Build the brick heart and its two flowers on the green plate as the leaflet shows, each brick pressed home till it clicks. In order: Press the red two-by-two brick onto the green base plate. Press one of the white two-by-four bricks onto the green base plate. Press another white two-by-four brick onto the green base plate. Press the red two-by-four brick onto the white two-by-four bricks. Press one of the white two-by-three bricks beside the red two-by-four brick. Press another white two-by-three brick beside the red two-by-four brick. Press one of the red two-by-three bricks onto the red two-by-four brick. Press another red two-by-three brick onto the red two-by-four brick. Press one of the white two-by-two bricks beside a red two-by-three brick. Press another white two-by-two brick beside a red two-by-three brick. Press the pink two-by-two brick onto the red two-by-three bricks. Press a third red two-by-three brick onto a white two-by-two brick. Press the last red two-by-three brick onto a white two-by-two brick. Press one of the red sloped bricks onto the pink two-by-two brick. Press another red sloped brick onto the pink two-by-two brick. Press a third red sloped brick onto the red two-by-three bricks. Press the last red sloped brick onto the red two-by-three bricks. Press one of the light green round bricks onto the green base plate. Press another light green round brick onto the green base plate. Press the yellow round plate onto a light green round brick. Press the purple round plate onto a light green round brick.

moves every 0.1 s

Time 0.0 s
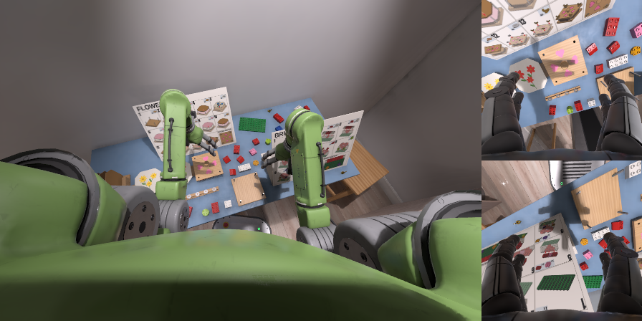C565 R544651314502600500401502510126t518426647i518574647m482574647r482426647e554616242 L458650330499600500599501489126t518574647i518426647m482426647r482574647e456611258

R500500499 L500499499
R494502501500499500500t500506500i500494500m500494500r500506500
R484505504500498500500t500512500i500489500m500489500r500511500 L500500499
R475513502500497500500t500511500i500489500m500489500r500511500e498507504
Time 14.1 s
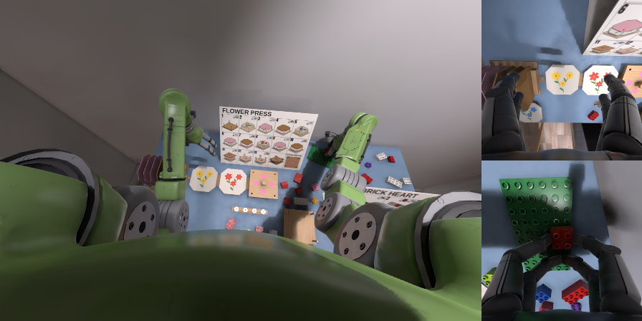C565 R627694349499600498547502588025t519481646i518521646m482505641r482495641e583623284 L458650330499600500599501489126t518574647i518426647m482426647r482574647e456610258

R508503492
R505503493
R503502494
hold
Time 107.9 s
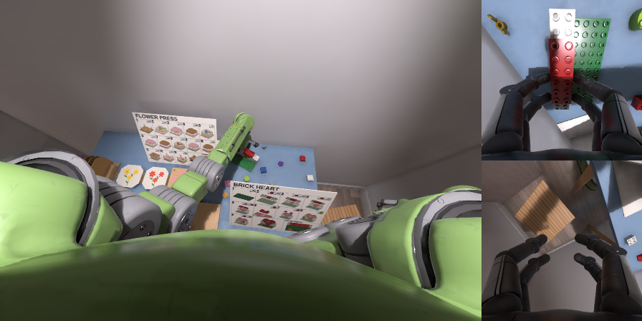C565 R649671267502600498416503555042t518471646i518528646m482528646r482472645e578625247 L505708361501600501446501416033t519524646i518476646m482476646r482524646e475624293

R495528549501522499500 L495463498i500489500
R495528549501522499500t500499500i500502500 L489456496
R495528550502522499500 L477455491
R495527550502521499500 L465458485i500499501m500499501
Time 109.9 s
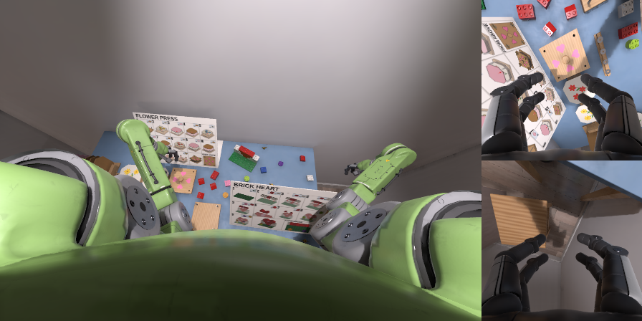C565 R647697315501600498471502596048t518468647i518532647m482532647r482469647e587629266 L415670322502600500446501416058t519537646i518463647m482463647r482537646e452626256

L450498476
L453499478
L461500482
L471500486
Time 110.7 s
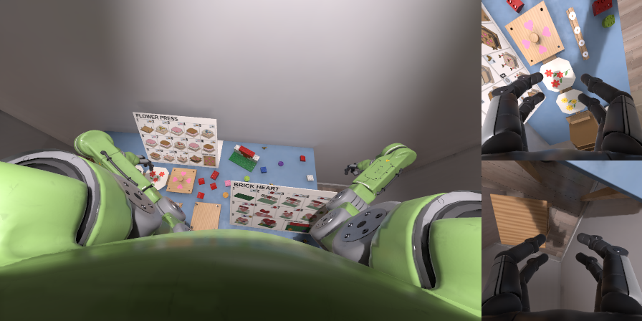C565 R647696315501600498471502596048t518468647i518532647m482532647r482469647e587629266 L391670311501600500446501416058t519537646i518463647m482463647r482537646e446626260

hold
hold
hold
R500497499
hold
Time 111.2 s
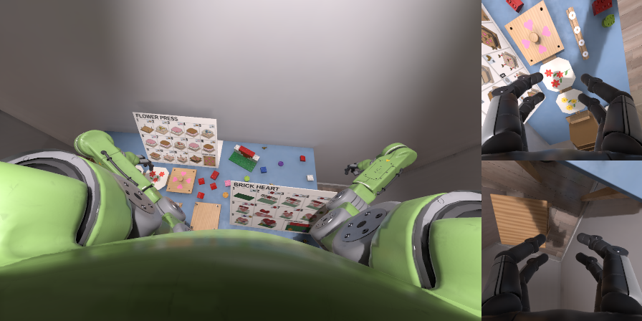C565 R647696315501600498471502596048t518468647i518532647m482532647r482469647e587629266 L391670311501600500446500416058t519537646i518463647m482463647r482537646e446626260

R500498499
hold
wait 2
B496507500
B488519500
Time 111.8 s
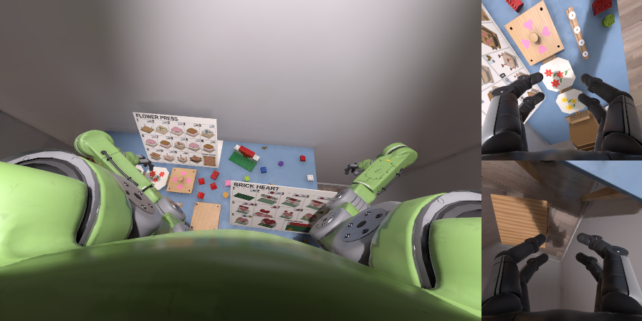C565 R647696315501600498471502596048t518468647i518532647m482532647r482469647e586629266 L391669311501600500446500416058t519537646i518463647m482463647r482537646e445626259

B480532500
B475541500
B473545500
B475542500
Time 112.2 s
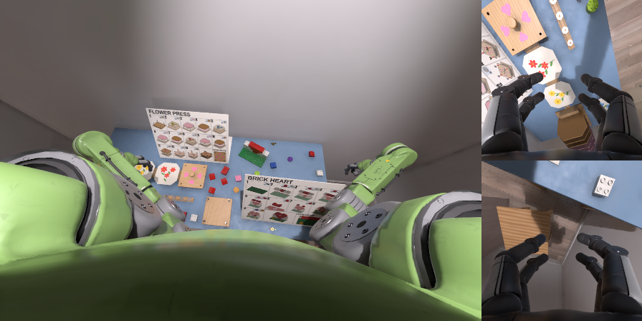C565 R646696315501600498471502596048t518468647i518532647m482532647r482469647e585630266 L390670310501600500446501416058t519537646i518463647m482463647r482537646e445626260

B480533500
B488519500
hold
hold
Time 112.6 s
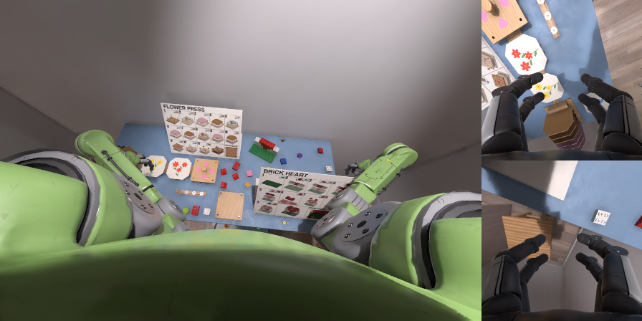C565 R650695316502600498471502596048t518468647i518532647m482532647r482469647e591629268 L393670312502600500446501416058t519537646i518463647m482463647r482537646e451626261

hold
hold
hold
hold
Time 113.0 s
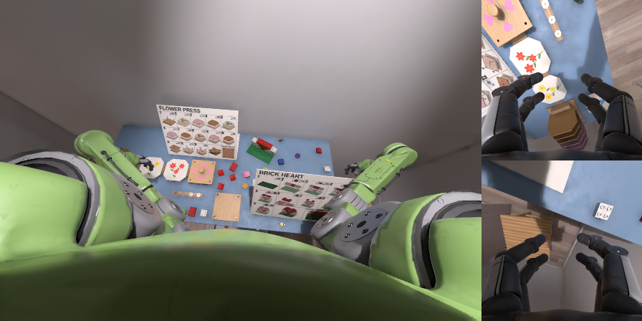C565 R646696315501600498471502596048t518468647i518532647m482532647r482469647e585629266 L390669310500600500446500416058t519537646i518463647m482463647r482537646e445626259

hold
hold
hold
hold
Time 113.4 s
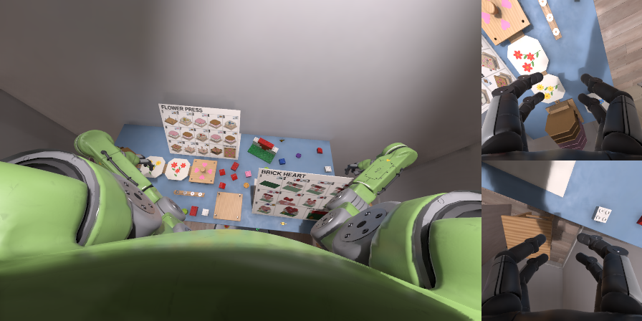C565 R648695316501600498471502596048t518468647i518532647m482532647r482469647e588629267 L392670311501600500446501416058t519537646i518463647m482463647r482537646e447626260

R496503508500503500500
R488505518500506500500
R482510527500510500500
R481516532501512500500
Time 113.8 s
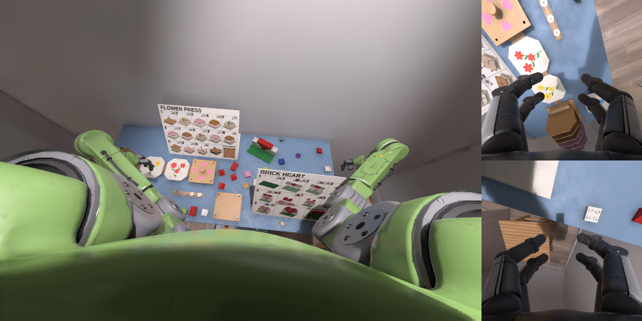C565 R643699323501600498480503598048t518468647i518532647m482532647r482469647e586629270 L391669311501600500446500416058t519537646i518463647m482463647r482537646e446626260

R482518532501511500500
R484516529501510500500
R488514520501508500500
R492512511501506500500
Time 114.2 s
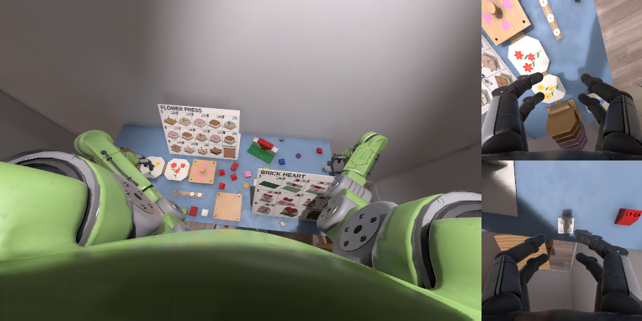C565 R637706335500600498495502600048t518468647i518532647m482532647r482469647e587627277 L391670311501600500446500416058t519537646i518463647m482463647r482537646e446626259

R495507504
hold
R499499499
hold
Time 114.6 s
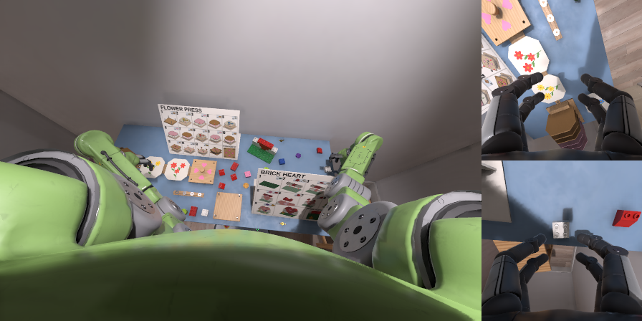C565 R636708336500600498498502600048t518468647i518532647m482532647r482469647e587627278 L391669311501600500446500416058t519537646i518463647m482463647r482537646e447626260

hold
hold
R499505499499501499500
R498511499
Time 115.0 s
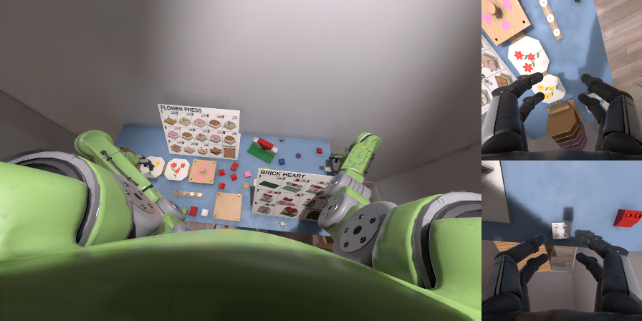C565 R636710336501600497498503600048t518468647i518532647m482532647r482469647e587627278 L391670311501600500446500416058t519537646i518463647m482463647r482537646e446626260

R498515499
R499517499
R500515499
R501509499
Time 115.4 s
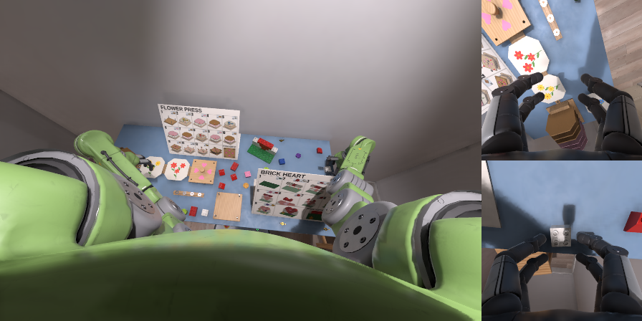C565 R636717336501600497498503600048t518468647i518532647m482532647r482469647e588626281 L391670311501600500446500416058t519537646i518463647m482463647r482537646e446626259

R500504499
hold
hold
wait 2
Rt500503500i500497500m500497500r500503500
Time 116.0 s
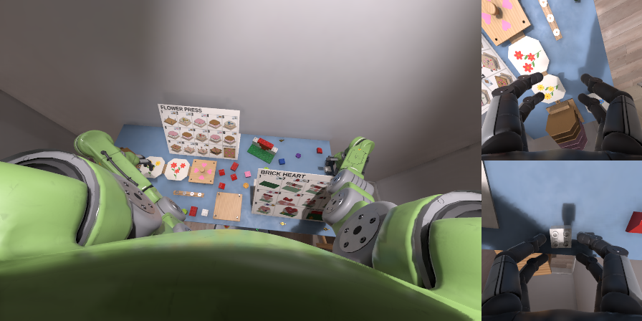C565 R636718336501600497498503600048t518468647i518532647m482532647r482469647e589626281 L391670311501600500446500416058t519537646i518463647m482463647r482537646e446626260

R500500499501499499500t500509500i500491500m500491500r500508500
Rt500513500i500488500m500487500r500512500
R499500498500500500500t500513500i500488500m500487500r500512500
R499499499t500505500i500491500r500509500
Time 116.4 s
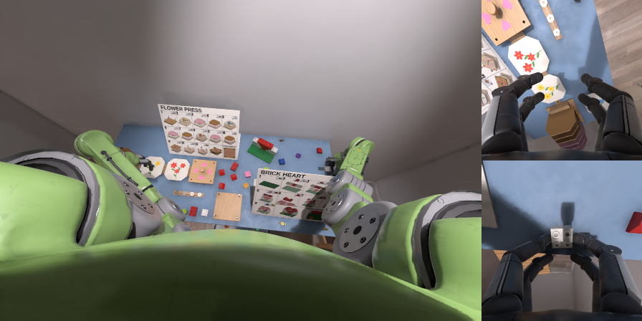C565 R636718336502600498498502600029t518478647i518523647m482522647r482477647e588626280 L391670311501600500446500416058t519537646i518463647m482463647r482537646e446626259

R499497499t500503498i500494498m500497498r500503499
R499487499t500506496i500489495m500494496r500505497
R500475500500502500500t500510496i500486494m500492496r500507496
R501465500500510500500i500487495
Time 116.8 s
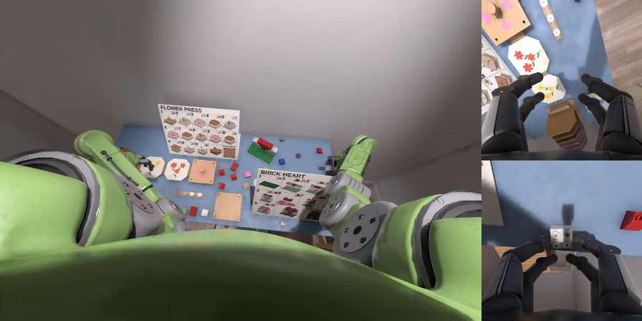C565 R636713336502600498499502600027t518479646i518522646m482512644r482486644e586627278 L391669311501600500446500416058t519537646i518463647m482463647r482537646e446626259

R502459499500518500500t500511497i500486496m500495499r500505499
R502458499500523500500m500497499r500503499
R501461500500524500500
R501469500499520501500
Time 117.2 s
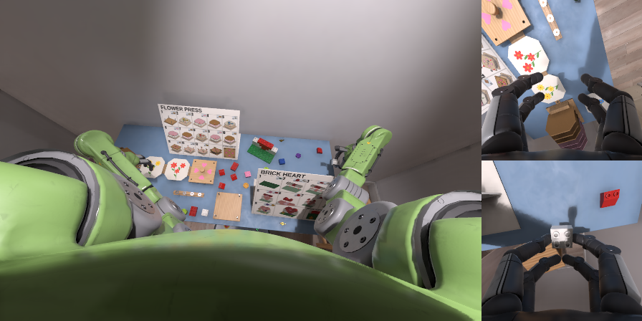C565 R637695336502600498529501596026t518480647i518522647m482508642r482491642e585628276 L391670311501600500446500416058t519537646i518463647m482463647r482537646e447626260

R501477500499515501500
R501487499500509500500
R500495499500503500500
hold
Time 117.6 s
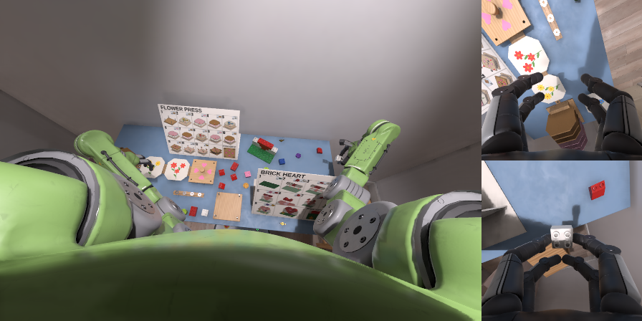C565 R637689336501600498543502590026t518480647i518522647m482507642r482491642e585626276 L391670311501600500446500416058t519537646i518463647m482463647r482537646e446626259

R500499499
B500501500
B501506500
B503514500
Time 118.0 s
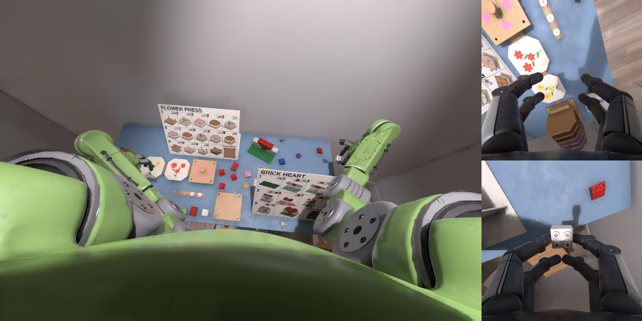C565 R637689336500600498543502590026t518480647i518522647m482507642r482491642e584626277 L391669311501600500446500416058t519537646i518463647m482463647r482537646e445626260

B505524500
B507534500
B509543500
B510550500
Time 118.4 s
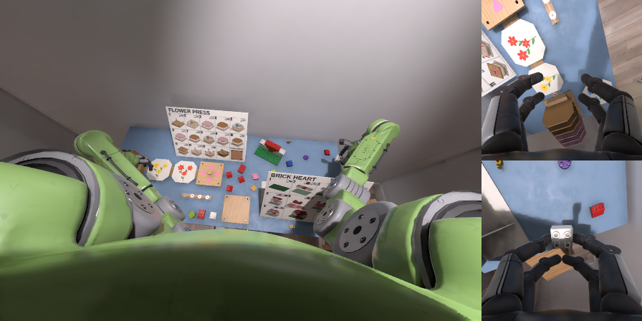C565 R636689337500600498543502590026t518480647i518522647m482507642r482491642e583626277 L390669311501600500446500416058t519537646i518463647m482463647r482537646e444626260

B511556500
B512559500
B512561500
B512561500
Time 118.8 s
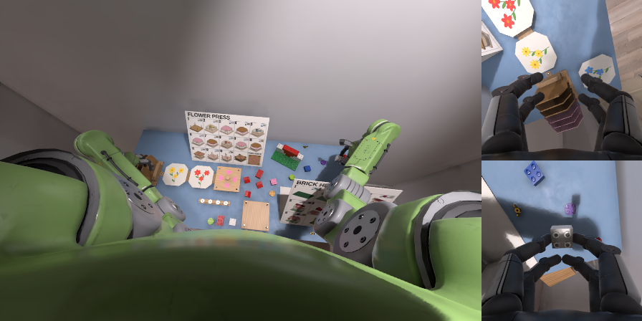C565 R638689336501600498543502590026t518480647i518522647m482507642r482491642e585626277 L391670311501600500446500416058t519537646i518463647m482463647r482537646e447626259

B512560499
B512556499
B511551500
B509545500
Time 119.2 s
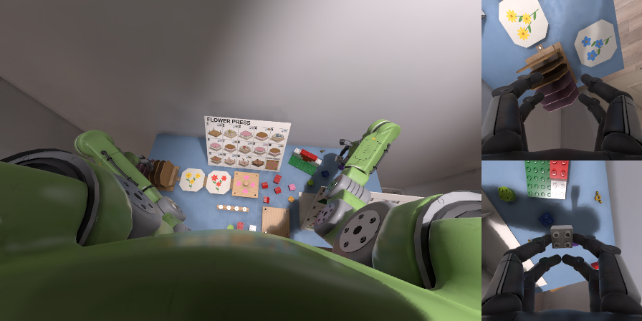C565 R638689336501600498543502590026t518480647i518522647m482507642r482491642e587626277 L392670311501600500446501416058t519537646i518463647m482463647r482537646e448626259

B507537500
B506527500
B504517500
B501508500
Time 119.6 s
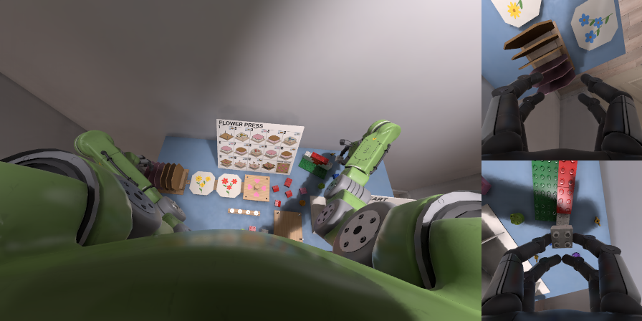C565 R639689336501600498543502590026t518480647i518522647m482507642r482491642e588626276 L392670311501600500446501416058t519537646i518463647m482463647r482537646e449626259

hold
hold
hold
hold
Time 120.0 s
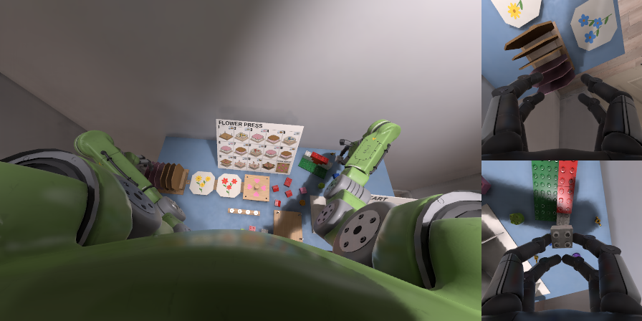C565 R637689336501600498543502590026t518480647i518522647m482507642r482491642e585626277 L391669311501600500446500416058t519537646i518463647m482463647r482537646e446626260

hold
R497508500500503500500
R497518500500506500500 L499500499
R497525500500507500500
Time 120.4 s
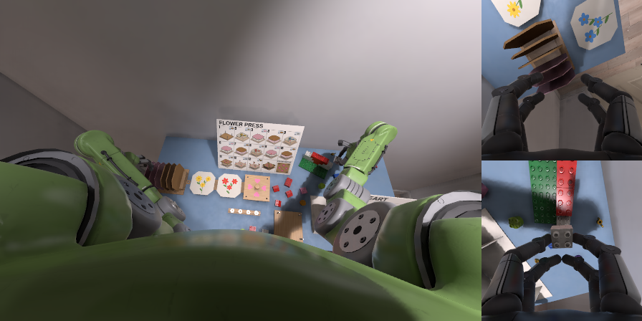C565 R637692336500600497546502589026t518480647i518522647m482507642r482491642e586627277 L391670311501600500446500416058t519537646i518463647m482463647r482537646e447626259

R498526500501507500500
R498523500
R499516500
R499508500
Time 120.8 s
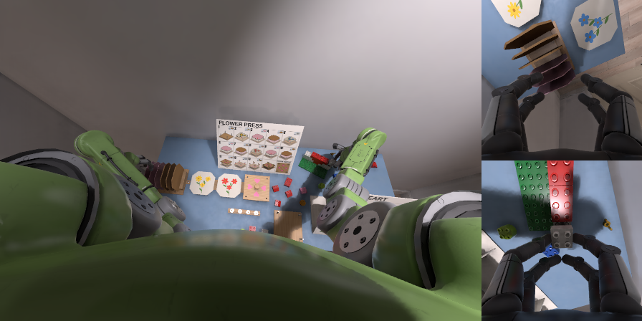C565 R636703337500600498552502585026t518480647i518522647m482507642r482491642e585628278 L391669311501600500446500416058t519537646i518463647m482463647r482537646e446626259

R499502499
hold
hold
R498501500t500513496i500481494m500496499r500504499
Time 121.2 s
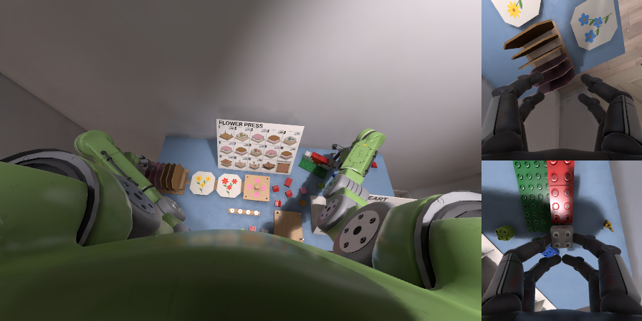C565 R636704337500600498552502585026t518480647i518522647m482507642r482491642e586628278 L391670311501600500446500416058t519537646i518463647m482463647r482537646e447626259

R497502501t500521491i500470487m500486493r500514493
R497502501t500526488i500463481m500479488r500521489
R498502501t500526487i500462480r500520488
R499502500t500528487i500461480m500480488r500521488
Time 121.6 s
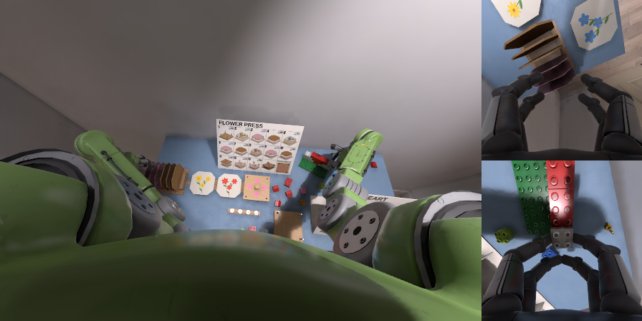C565 R635705337500600498552502585025t518481646i518522646m482505641r482494641e585628278 L391670311501600500446500416058t519537646i518463647m482463647r482537646e446626259

R500501499
R500501499
R500501499
hold
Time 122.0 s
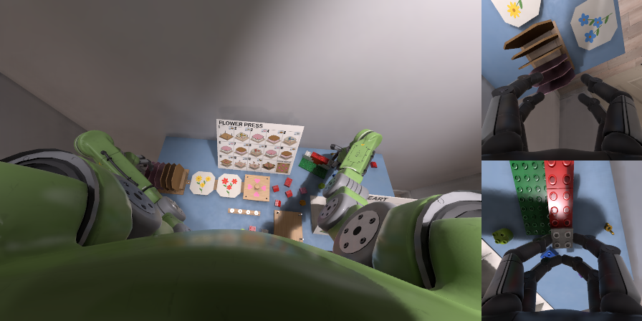C565 R636706338500600498552502585025t518481646i518522646m482505641r482495641e585628278 L391670311501600500446500416058t519537646i518463647m482463647r482537646e446626259

hold
R499500498500501500500
R499501497
hold
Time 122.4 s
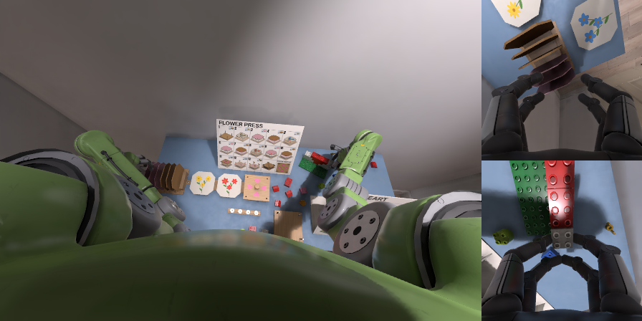C565 R636706337500600498553502585025t518481646i518522646m482505641r482495641e585628278 L391670311501600500446500416058t519537646i518463647m482463647r482537646e447626259

R500500498
R500501498
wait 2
R499501499
hold
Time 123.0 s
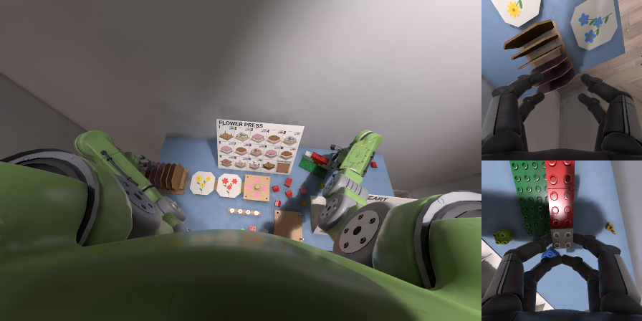C565 R636706337500600498553502585025t518481646i518522646m482505641r482495641e585628278 L391670311501600500446500416058t519537646i518463647m482463647r482537646e447626260

hold
R500502499
R500504499
R500506499
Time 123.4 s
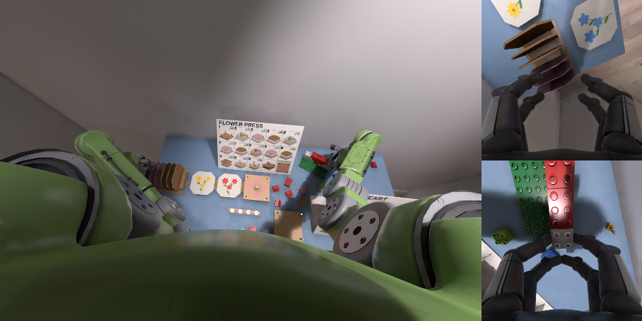C565 R636707338500600498553501585025t518481646i518522646m482505641r482495641e586628279 L391670311501600500446501416058t519537646i518463647m482463647r482537646e447626260

R500508499
R500508499
R500508499
hold
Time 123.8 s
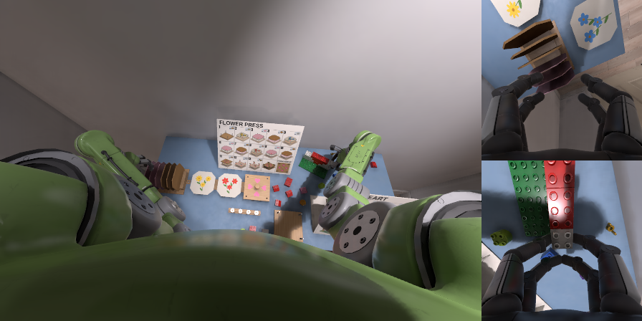C565 R636708338500600499553501585025t518481646i518521646m482505641r482495641e587628280 L392670311501600500446501416058t519537646i518463647m482463647r482537646e447626260

R500508498
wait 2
R499507498t500515495i500479493m500489495r500511495
R499505498t500501500i500499500m500499500r500501500
R499504499t500499500i500501500m500501500r500499500
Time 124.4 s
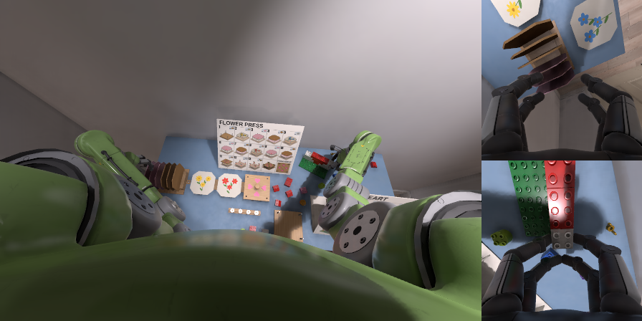C565 R636708338500600499553501585026t518480646i518523646m482505642r482494642e587628279 L392670311501600500446501416058t519537646i518463647m482463647r482537646e447626260

R500503499t500498500m500501500r500499500
Rt500498500i500500499m500501500r500499500
R500495499t500498500i500501500m500502500r500498500
R499485499t500492500i500508500m500515502r500486502
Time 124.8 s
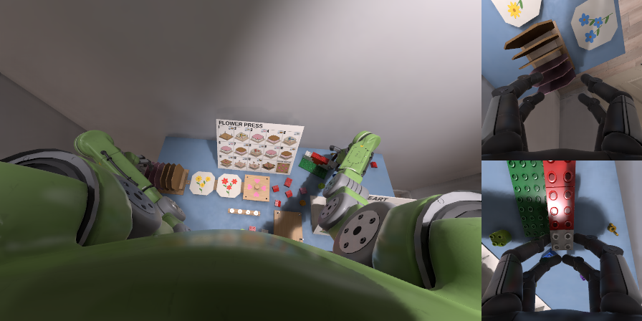C565 R635708337500600498553502585031t518477647i518525646m482507642r482492642e585628278 L391669311501600500446500416058t519537646i518463647m482463647r482537646e446626259

R498475498500498500500t500487499i500514500m500523503r500478503
R490474496500488500500t500487500i500513500m500524503r500477503
R482478493500477500500t500493500i500507500m500517502r500483502
R475484491499470500500i500501500
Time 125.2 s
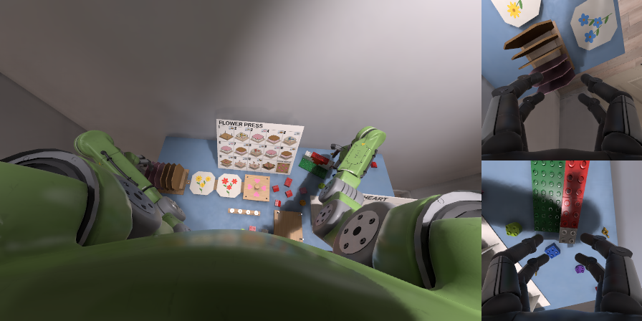C565 R631698336501600499537501593058t518464646i518538646m482532646r482468646e581630274 L391669311501600500446500416058t519537646i518463647m482463647r482537646e446626260

R470489490499468500500
R468492489499467500500m500502500
R468493488499467500500
R467495488499467501500
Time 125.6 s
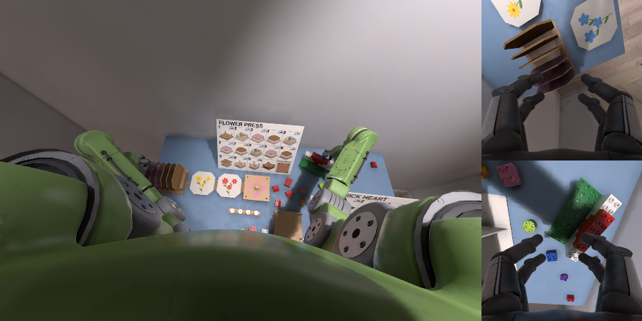C565 R618694332502600499489502599058t518463647i518537646m482536646r482464646e572634267 L391670311501600500446500416058t519537646i518463647m482463647r482537646e447626260

R467496488499467501500r500499500
R468498489499468500500
R468499489499468500500
R468500489499468501500
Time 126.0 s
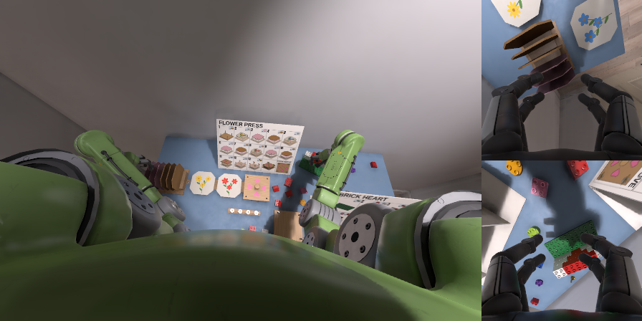C565 R603693327503600499443503582058t518463647i518537646m482536646r482464646e564636259 L391670311501600500446500416058t519537646i518463647m482463647r482537646e447626260

R469502489499468501500
R472505489500470500500
R476508491500474500500
R482510493500479501500
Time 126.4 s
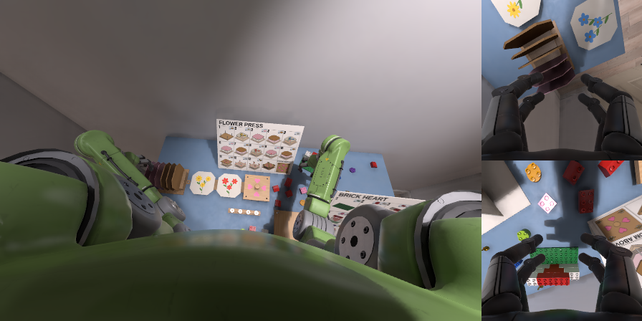C565 R590695323504600500413504549058t518463647i518537646m482536646r482463646e559637251 L391670311501600500446500416058t519537646i518463647m482463647r482537646e447626260

R489510495500484501500
R496506497500492500500
hold
hold
